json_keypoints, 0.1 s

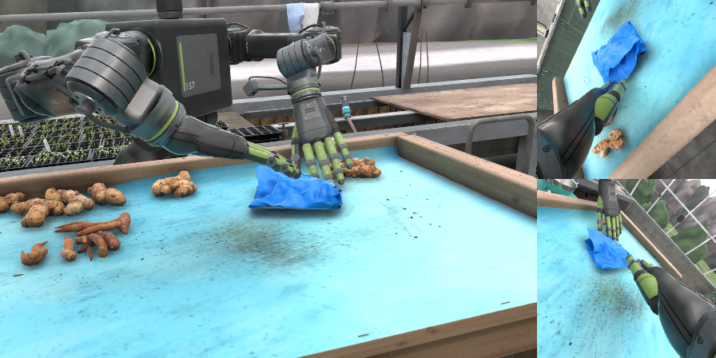R 498 -494 959, 7 12 -99, 50 85 14, 29, tips 56 104 74, 27 141 99, 5 154 102, -18 143 99, -40 123 85. L 479 -153 907, 6 25 -97, -55 82 18, 31, tips 54 -102 77, 26 -142 99, 4 -155 101, -17 -143 100, -39 -123 85. Camera 843 -971 1181, -48 82 -31, 87 49 -5
{"right": {"points": [489.5, -507.8, 1077.7, 486.1, -514.6, 955.5, 510.4, -473.2, 962.2], "thumb": [55.8, 104.0, 74.2], "index": [26.6, 141.5, 99.1], "middle": [4.6, 153.6, 101.7], "ring": [-17.5, 143.3, 99.5], "little": [-39.7, 122.8, 85.1]}, "left": {"points": [471.0, -183.3, 1022.4, 464.7, -132.3, 911.0, 492.6, -173.8, 902.0], "thumb": [54.2, -102.4, 77.2], "index": [25.8, -141.7, 98.6], "middle": [3.7, -154.8, 100.8], "ring": [-17.2, -143.0, 99.6], "little": [-39.5, -122.8, 85.0]}}

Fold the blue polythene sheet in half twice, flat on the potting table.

{"right": {"points": [489.5, -507.8, 1077.7, 486.2, -514.6, 955.5, 510.5, -473.1, 962.1], "thumb": [55.8, 104.3, 74.3], "index": [26.3, 141.9, 98.8], "middle": [4.8, 153.7, 101.6], "ring": [-17.5, 143.1, 99.3], "little": [-39.7, 122.7, 85.2]}, "left": {"points": [480.3, -185.4, 1020.1, 476.5, -133.6, 909.0, 502.0, -176.5, 899.7], "thumb": [54.3, -101.9, 78.0], "index": [26.0, -141.6, 98.8], "middle": [4.2, -153.8, 102.1], "ring": [-17.6, -142.6, 99.3], "little": [-39.5, -122.1, 85.8]}}
